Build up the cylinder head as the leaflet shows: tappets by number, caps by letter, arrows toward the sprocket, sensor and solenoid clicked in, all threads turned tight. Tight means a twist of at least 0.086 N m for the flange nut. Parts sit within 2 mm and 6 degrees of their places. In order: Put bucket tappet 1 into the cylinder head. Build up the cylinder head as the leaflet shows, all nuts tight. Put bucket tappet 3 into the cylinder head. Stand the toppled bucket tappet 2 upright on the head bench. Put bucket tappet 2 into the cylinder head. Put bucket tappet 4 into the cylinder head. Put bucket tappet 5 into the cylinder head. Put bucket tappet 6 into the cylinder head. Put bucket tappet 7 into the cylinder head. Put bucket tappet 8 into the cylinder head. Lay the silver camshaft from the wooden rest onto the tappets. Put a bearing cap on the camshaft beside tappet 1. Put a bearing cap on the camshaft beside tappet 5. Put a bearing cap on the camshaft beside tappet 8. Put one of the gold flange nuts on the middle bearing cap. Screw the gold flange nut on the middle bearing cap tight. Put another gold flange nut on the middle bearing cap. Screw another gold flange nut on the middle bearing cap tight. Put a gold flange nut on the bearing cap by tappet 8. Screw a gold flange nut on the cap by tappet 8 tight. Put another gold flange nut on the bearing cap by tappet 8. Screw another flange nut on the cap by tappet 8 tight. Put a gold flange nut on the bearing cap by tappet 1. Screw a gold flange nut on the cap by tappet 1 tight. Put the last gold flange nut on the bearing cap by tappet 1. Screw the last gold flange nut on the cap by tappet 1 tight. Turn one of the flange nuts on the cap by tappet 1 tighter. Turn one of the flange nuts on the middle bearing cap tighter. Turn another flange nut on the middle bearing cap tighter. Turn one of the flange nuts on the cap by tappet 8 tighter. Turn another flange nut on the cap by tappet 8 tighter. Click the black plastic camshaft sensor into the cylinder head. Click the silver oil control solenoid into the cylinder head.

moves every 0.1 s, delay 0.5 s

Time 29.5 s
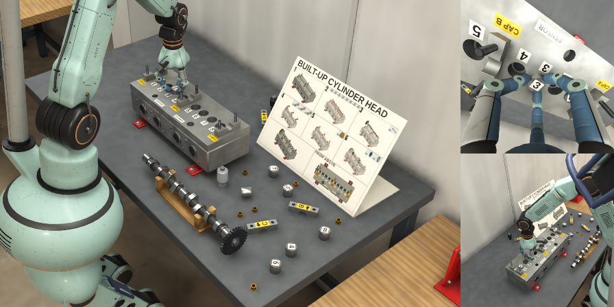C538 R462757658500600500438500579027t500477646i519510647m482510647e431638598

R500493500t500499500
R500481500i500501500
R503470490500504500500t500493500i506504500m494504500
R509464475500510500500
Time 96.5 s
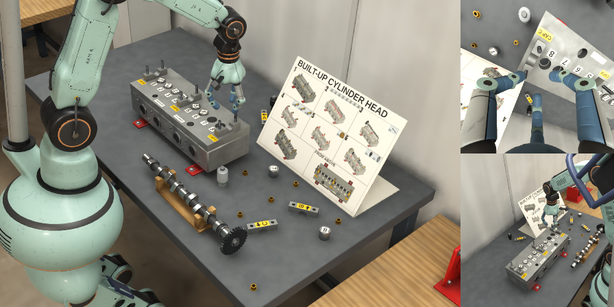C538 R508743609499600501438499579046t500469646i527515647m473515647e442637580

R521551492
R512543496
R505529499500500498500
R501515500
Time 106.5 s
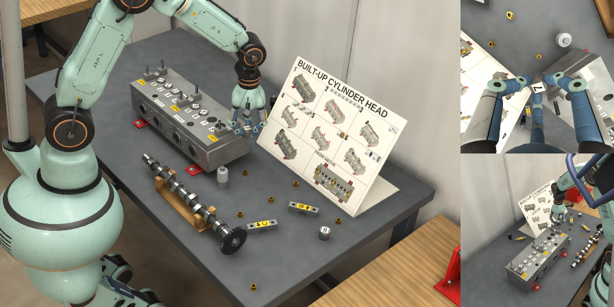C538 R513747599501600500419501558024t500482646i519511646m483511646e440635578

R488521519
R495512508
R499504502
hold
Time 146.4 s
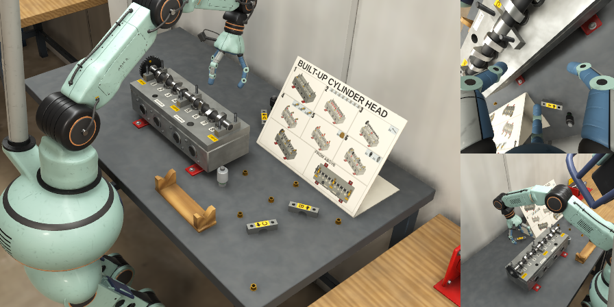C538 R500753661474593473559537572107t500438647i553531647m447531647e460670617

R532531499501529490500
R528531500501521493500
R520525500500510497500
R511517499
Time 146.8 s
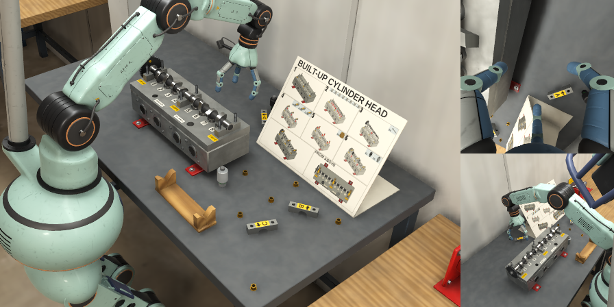C538 R512762662478597493591523535107t500438647i553531647m447531647e465671613

R504507499
R501501500501499499500
hold
hold
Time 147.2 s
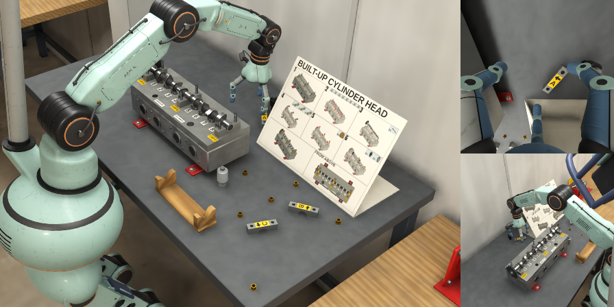C538 R525775662488599500599512499107t500438647i553531647m447531647e470679613

R499510500499499499500
R499519500
R499520501500499499500
R500516500
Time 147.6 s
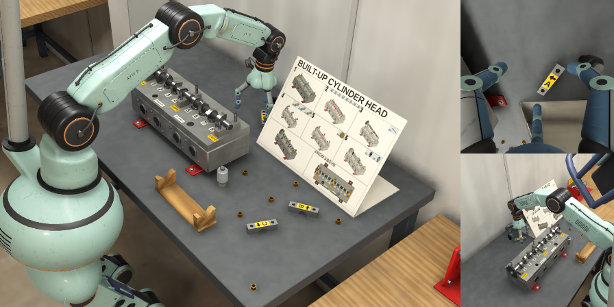C538 R527778662488599501599512499107t500438647i553531647m447531647e471680613

R500508500
R500503500
hold
Rt500509500i490494500m509495500
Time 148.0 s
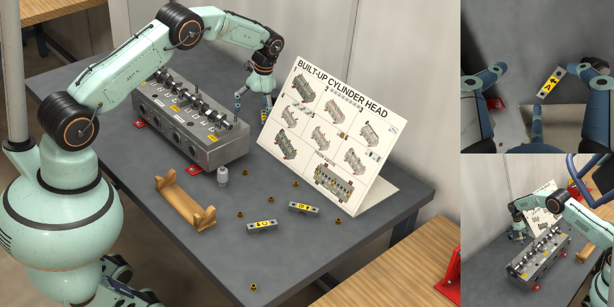C538 R526785662490599500599510500107t500438647i553531647m447531647e472683614

hold
Rt500507500i491495500m509495500
Rt500501500i500501500m499501500
Rt500499500i501502500
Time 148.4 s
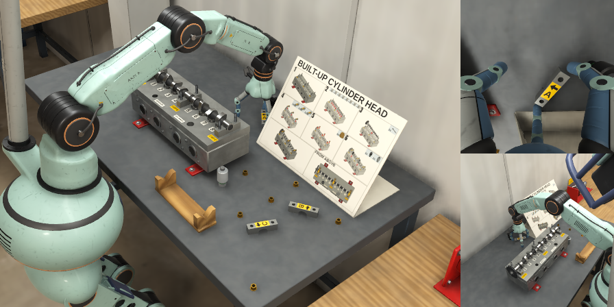C538 R526787662490600500600510500107t500438647i553531647m447531647e472684615

Rt500499500
Rt500502500
Rt500504500
Rt500501500i498499500m501500500
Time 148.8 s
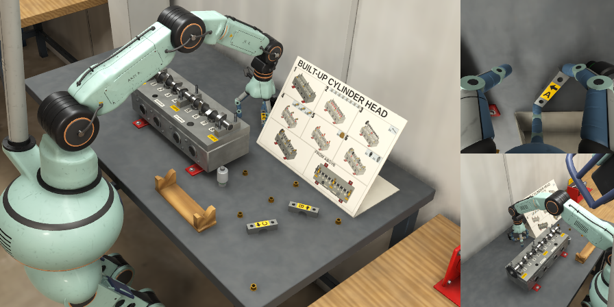C538 R526787662490599500599510500093t500446647i548527647m452527647e472684615

Rt500503500i494497500m506497500
Rt500506499i488493499m511494499
Rt500510499i484491499m515491499
hold
Rt500497501i497502500m504500500
Rt500494501m505502500
Rm506502500
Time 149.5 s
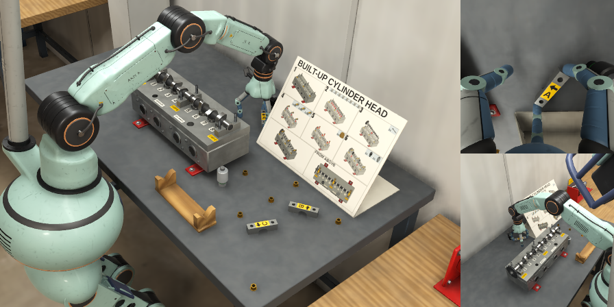C538 R526787662490600500599510500089t500450647i547526647m452527647e472684615

Ri495503500m507502500
Ri494502500m507501500
Ri493501500m508501499
Ri492500500m508500499
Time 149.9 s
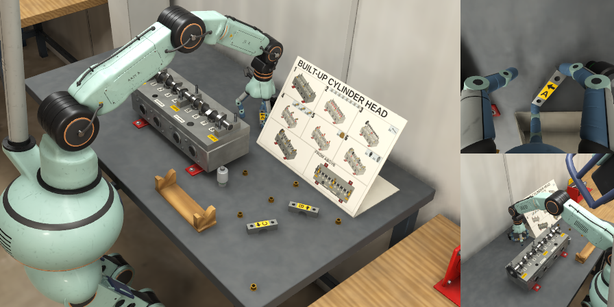C538 R526787662490599500599510500086t500452647i547524647m452524647e472684615

Ri491499500m509499499
hold
R499496500i490498500m510498500
R498486501i489498500
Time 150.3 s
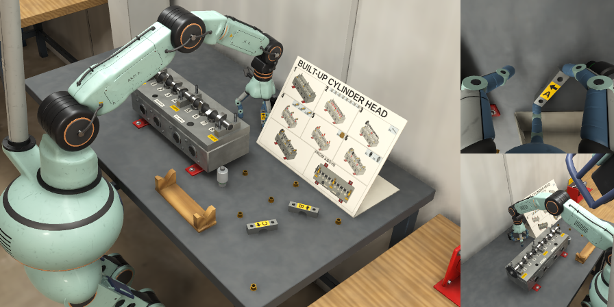C538 R526787662490599500599510500089t500450647i547527647m453527647e472684615

R492476504500501500500m511497500
R479469511500504500500i488497499m512497499
R466466516500507500500i487497499
R460465519500510500500m513497499
R457466519500513500500i486497499m514497499
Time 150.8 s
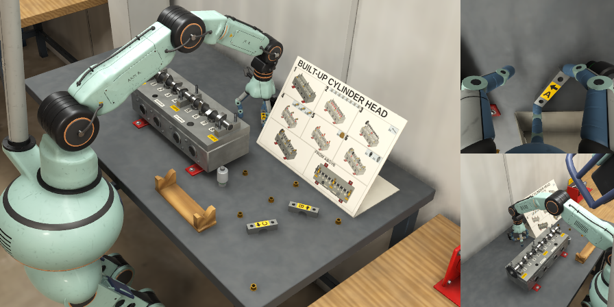C538 R526786662490599500599510500089t500450647i547527647m454527646e471682614

R456468517500515501500i485496499m514497499
R455469516500516501500m515496499
R454469516500517501500i484496499
R452469515500518501500m516496499
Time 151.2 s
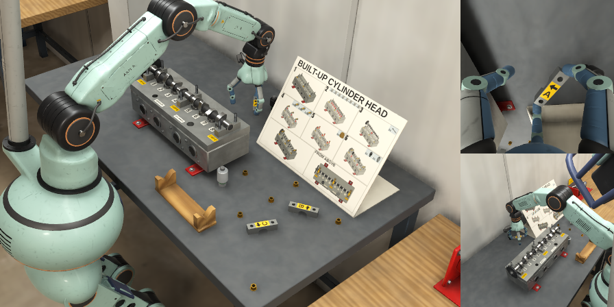C538 R515772668491600501599509492088t500450647i547526647m454526647e462669614

R452472513500518501500i483496498
R450472513500519501500m517497498
R450473511500518501500i482496498m518497498
R448474509500518501500
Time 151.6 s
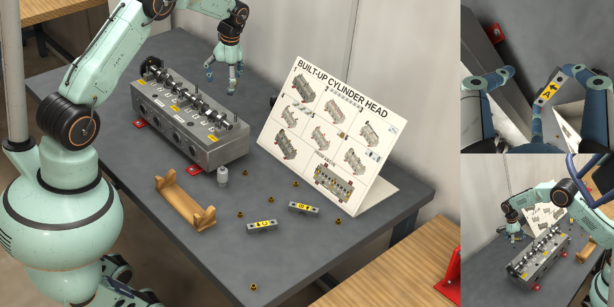C538 R495758675491600503595509469088t500450647i546526647m454526647e449656612

R448478507499517501500i481497498m519497498
R447482506499515501500
R450489505500511500500i480497498m520497498
R456497503500508500500
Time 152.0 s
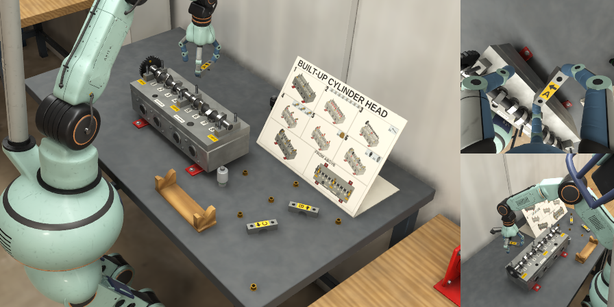C538 R474745681492600506582510444087t500450647i546525647m454525647e436646608

R471507502500504501500i479497497m521497497
R487511501m522497497
R497507501i478497497
Rm523497497
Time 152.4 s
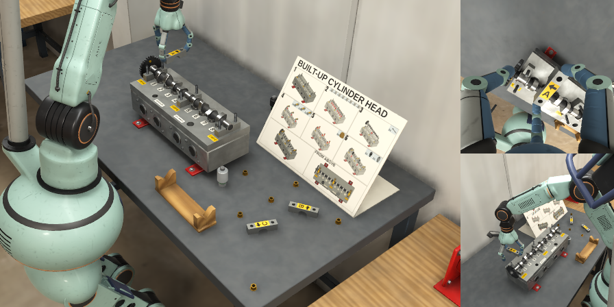C538 R451736684494600507567509426087t500450647i546525647m454525647e426639604

R500500499i477497497
Rm524497497
R500502500i476497497
R500507499499500499500m525497497
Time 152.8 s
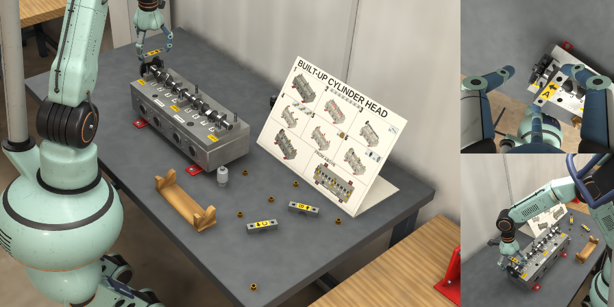C538 R440739685494600507563509423087t500450647i546525646m454525646e424639604

R500511499499500498500
R500511500i475497496m526497496
R500507500i474497496
R500503500m526496496
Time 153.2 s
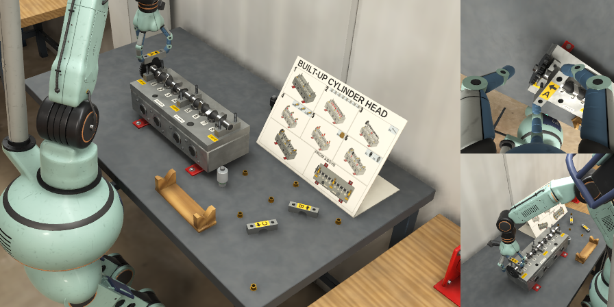C538 R440739685494600507563509423087t500450647i546525646m454525646e424639604

Rm527496496
Ri473497496
Rm528496496
R500502500i472497496
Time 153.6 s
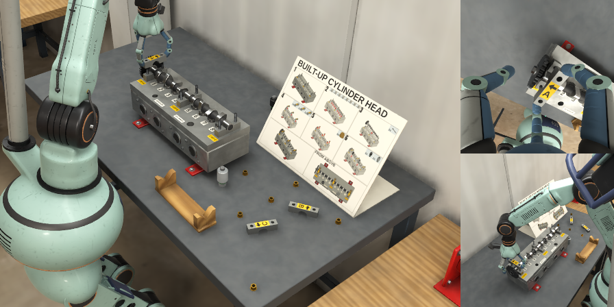C538 R440743684496600506563508423087t500450647i546525646m454526646e424640606

R500508500i472497495m529496495
R500512500i471497495
R500513499
R500511499t500489500i479502498m521501498
R500505500t500485500i484506500m516504500
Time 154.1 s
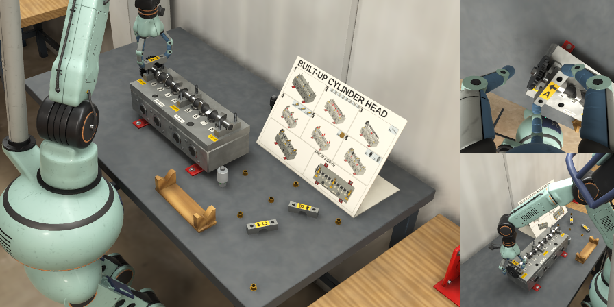C538 R440744684496600507563508423087t500450647i546525646m454526646e424640606

Ri486507500m514506500
Ri487507500m512506500
Ri489507500m510506500
Ri491507500m509506501
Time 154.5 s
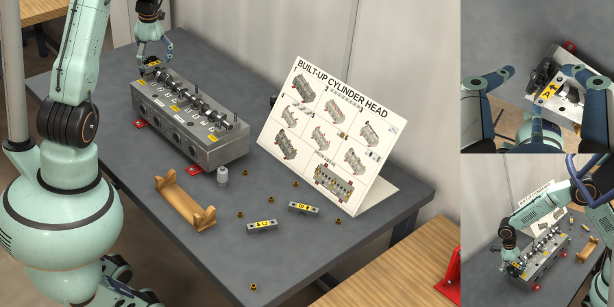C538 R440749684496600506563508423087t500450647i546525646m454525646e425642608

Ri492506500m507506501
Ri494505500m505505500
Ri495505500m504504500
Ri496505499m503504499
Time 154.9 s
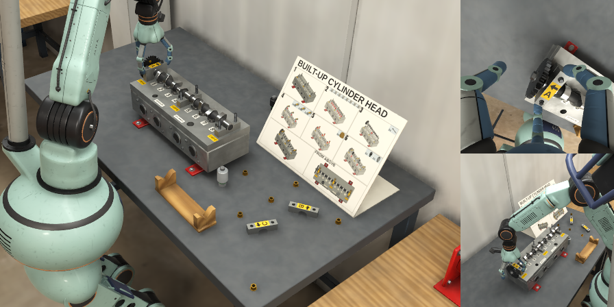C538 R440749685496600507563508423100t500436647i547530647m454529647e425642608

Ri497505499m502504499
Ri500501499m499501499
Ri501499500m498500500
Ri504497500m496498500
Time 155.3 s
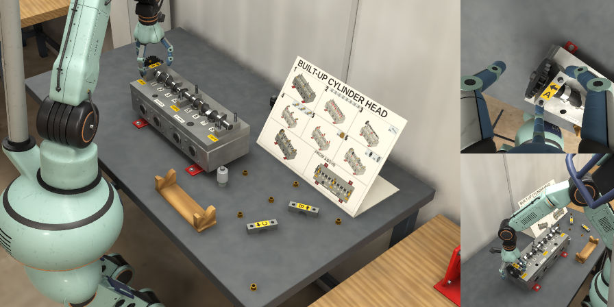C538 R440749685496600506563508423104t500436647i547534648m453533648e425642608

Ri504497500m493497500
Ri506496500m493497500
Ri506497500
hold
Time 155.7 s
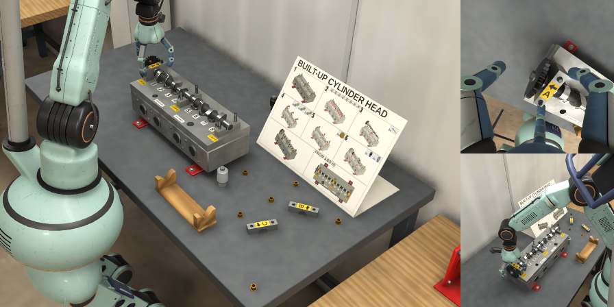C538 R440750684496600506563508423107t500436647i547538647m452536647e425642608

Ri503499500
hold
hold
hold
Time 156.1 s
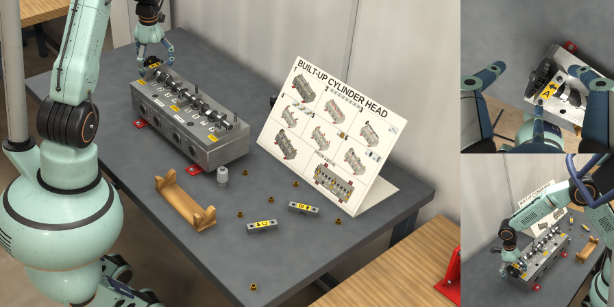C538 R440750684496600506563508423111t500436647i552534647m446533647e425642608

R500488500
R503477498t500502500i498499500m502498500
R516474487500498500500t500505500i496498500m503498500
R531477475500495501500t500502500i498499500m501498500
R541485467500490501500t500504500i496498500m503498500
R547492462500485500500t500498500i501500500m499500500
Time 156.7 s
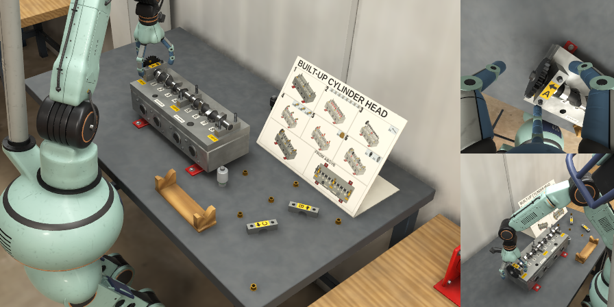C538 R440749684496600506563508423113t500436647i556532647m445533647e424641607

R547497461500482501500t500503500i494497500m505497500
R545499461500480501500t500499500i501501500m499501500
R545501460501478501500t500499500
R544503458500477501500
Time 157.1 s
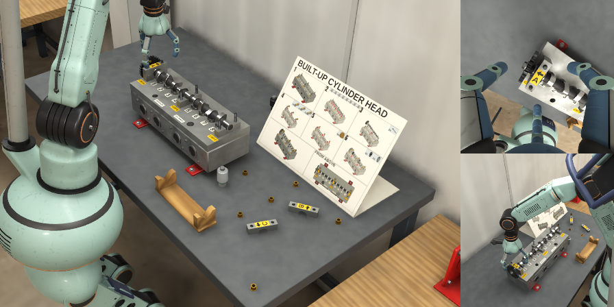C538 R452738675494600507569509428107t500439647i553531647m447531647e426637598

R544504457500476501500
R543505458500475501500
R542506458499474501500
R541507456499473502500
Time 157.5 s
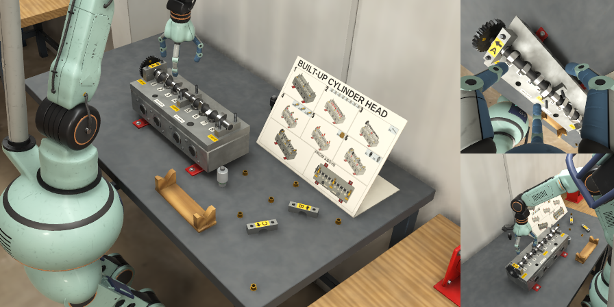C538 R470737660491599506585511448103t500440647i551530647m448530647e431636591

R541508455499473502500
R539509455499473501500
R538509455498473501500
R538510453498473501500
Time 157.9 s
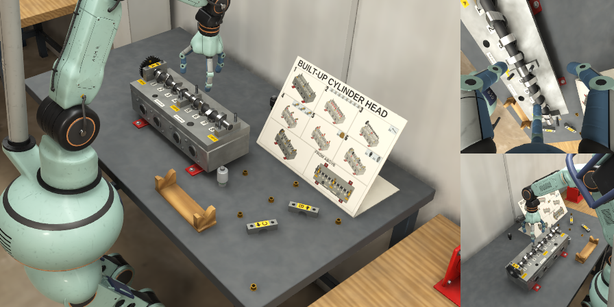C538 R489739641486599504597514483107t500438647i553531647m447531647e439638589

R537512453498473501500
R535512453498474501500
R534513453497475501500
R534514452497476501500
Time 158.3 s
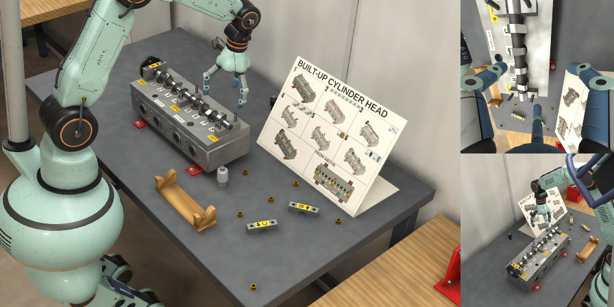C538 R508742619482598496594518528108t500438647i553531647m446531647e449642587

R533516452497477501500
R532517452498478500500
R530519452498480500500
R529521452497482500500
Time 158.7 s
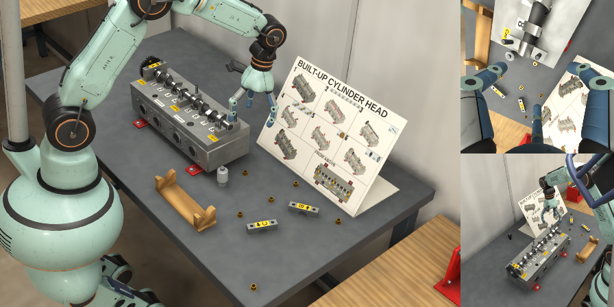C538 R522747600483598489579521558108t500438647i553531647m446531647e460648583

R528525451497483499500
R526528453498486499500
R523532459499492499500
R519535466499496499500
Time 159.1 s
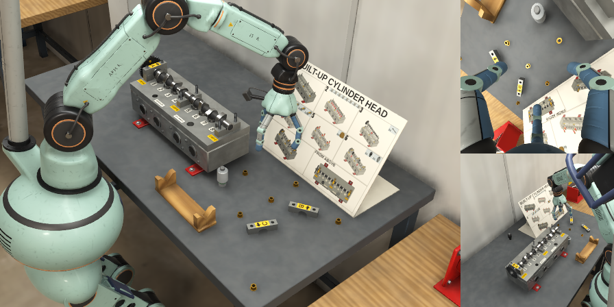C538 R537754578486597481554524581108t500438647i553531647m446531647e469655577

R512532478
R506524491
R502513498
hold
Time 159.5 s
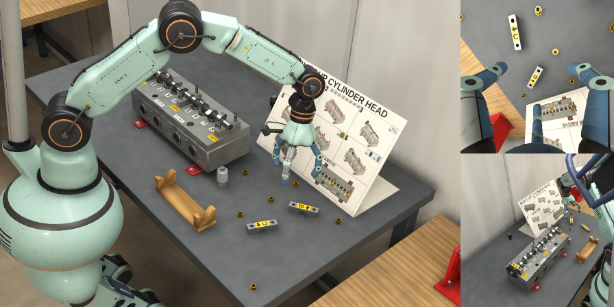C538 R548765557490597476535526590108t500438647i553531647m446531647e479665570

hold
hold
R501511501
R502521501
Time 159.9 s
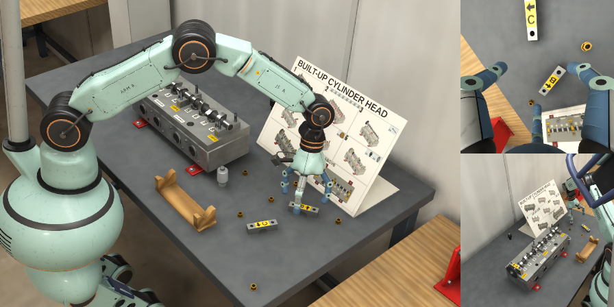C538 R553777549491597476533526591108t500438647i553531647m446531647e484672567

R502521501
R500516500
R500508500
hold
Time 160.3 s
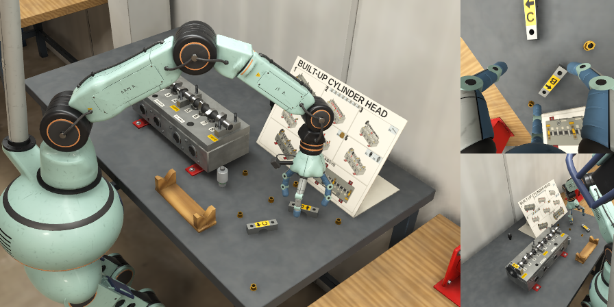C538 R553779549491597475533526591108t500438647i553531647m446531647e484673567

hold
Rt500507500i496497500m503498500
Rt500512500i491494500m508495500
Ri491494500m509495500
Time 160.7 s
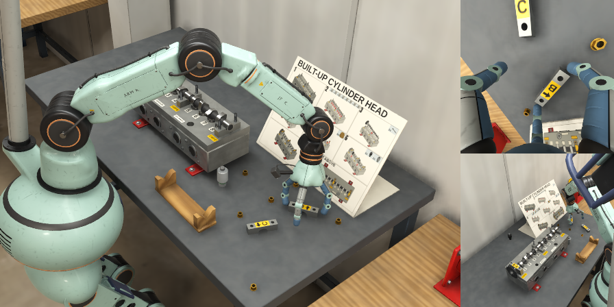C538 R553786549491597475533526591108t500438647i553531647m446531647e487677567

Ri496498500m508495500
Rt500493500i499500500m500500499
Rt500495500i494498500m504498500
Rt500501500i488494499m509495499
Rt500509500i484492499m515492499
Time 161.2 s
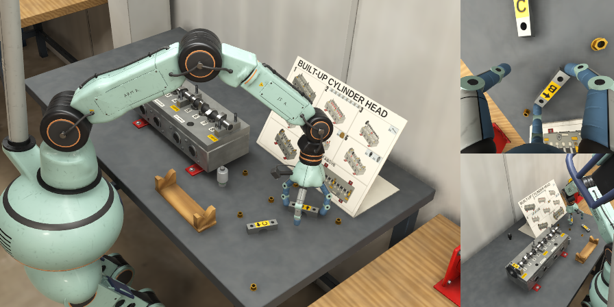C538 R553786549491597475533526591092t500448647i547527647m452528647e487677567

hold
hold
Rt500498500i498503500m504502500
Rm505502500
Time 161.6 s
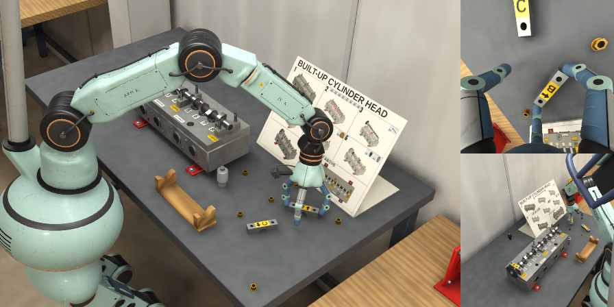C538 R553786549491597475533526591090t500446647i546525647m452525647e487677567

hold
Ri495503499m507502499
Ri494502499m507502499
Ri493501499m508501499
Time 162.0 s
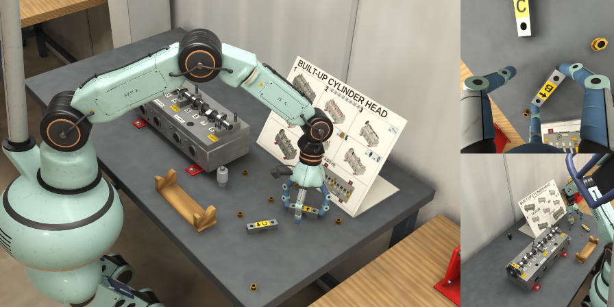C538 R553786549491597475533526591085t500452647i546522647m452522647e487677567

Ri492499500
R500495500i491498500m509499500
R499484500i490498500
R496470504i489497500m510498500
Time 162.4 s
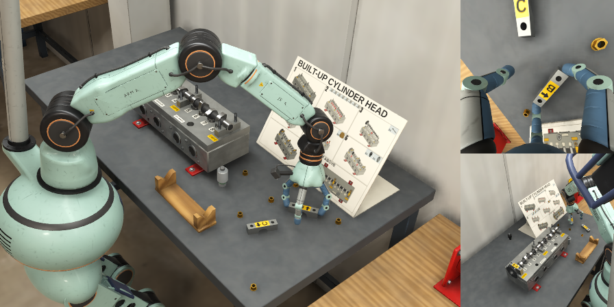C538 R553786549491597475533526591090t500450647i548527646m453526646e487677567

R492457510
R485452518500498500500i488497500m511497500
R478454526500494500500i488497499m512497499
R472459533500491501500i487496499m512496499
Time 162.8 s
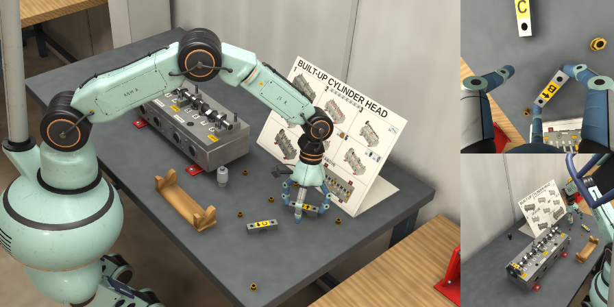C538 R553781550491597475533526591090t500450647i547527646m454527646e485675567

R469464537500490501500i487496499m513496499
R467468539500488501500i486496499m514496499
R465472541500486501500
R464475543500484501500i485497499m515496499
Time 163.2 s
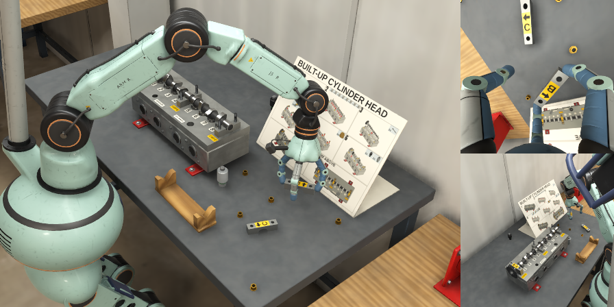C538 R547763557493597475529526592089t500450647i547527647m453527647e475660571

R463477544500483501500i484497499
R462480545500482501500m516496499
R462483545500481501500i483497499m517497499
R462484546501481501500
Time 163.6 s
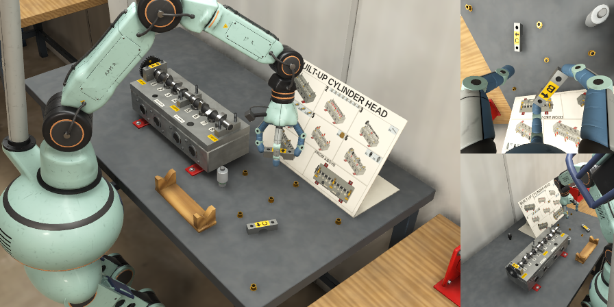C538 R533749574498596474512526596088t500450647i546525646m453526646e459646577

R461486546501481501500i482497498m518497498
R461488545500482501500
R461490546500482501500i481497498m519497498
R461493546501483501500m520497498
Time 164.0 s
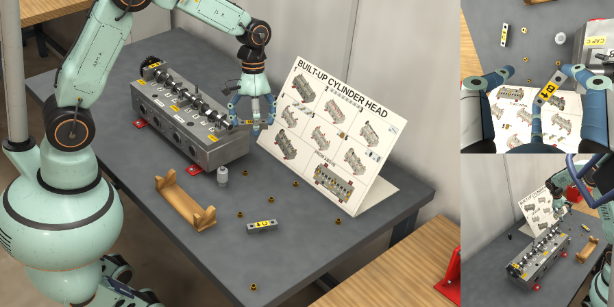C538 R516740593505596473486527595088t500450647i546525647m453525647e442637581

R461496546501484501500i480496498
R462499546501486501500m521497498
R464504543501490501500i479496498
R470509536500493501500m522497498
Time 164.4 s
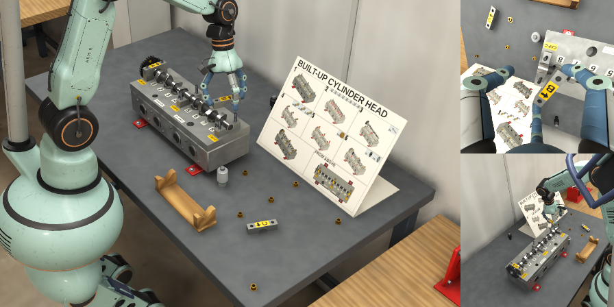C538 R499734613512596475460527587088t500450647i546525647m454525647e431633582

R480513525i478496497
R490513513m523497497
R496507505i477496497
R499502501501500500500m524497497
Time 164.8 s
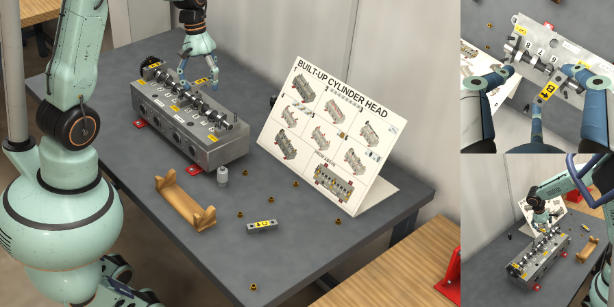C538 R483734632516596479443527577088t500450647i546525647m454525647e426632584

Ri476496497
Rm525497497
R500502500i475496496
R500507499m526497496
